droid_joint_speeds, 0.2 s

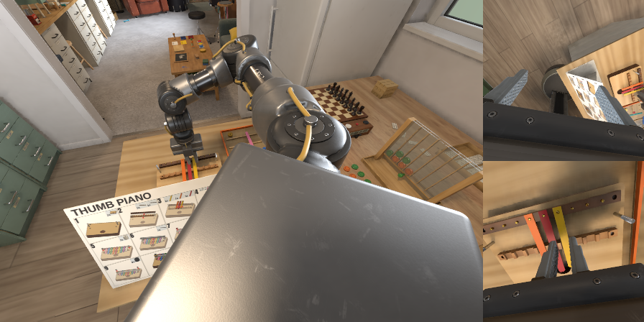R joints 85 58 -105 104 -72 -8 7, 456 -417 878, 0 0 -100, -78 -62 0, 19. L joints 127 -10 -141 44 -84 65 129, 624 108 1250, 0 0 -100, 0 -100 0, 110. Torso joints 784. Head -66 52. Camera 80 -69 1473, 25 -56 -79, -91 -41 0

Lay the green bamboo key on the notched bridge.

[0.01, 0.01, 0.01, 0.02, -0.02, 0.00, 0.01, 0.83, 0.00, 0.01, 0.03, 0.01, -0.01, -0.02, 0.00, 0.00, 0.000, 0.00, 0.00]
